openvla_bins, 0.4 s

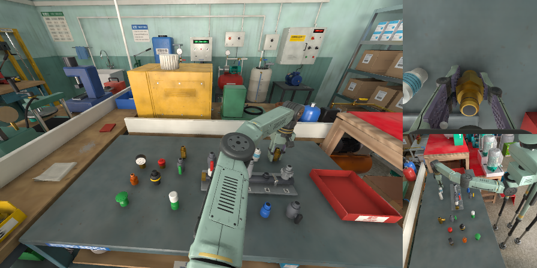R 369 112 733, -1 84 54, 100 4 -5, 33. Base. Camera 516, 0 -84 -54

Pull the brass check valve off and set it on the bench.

128 131 129 128 128 128 43 128 128 128
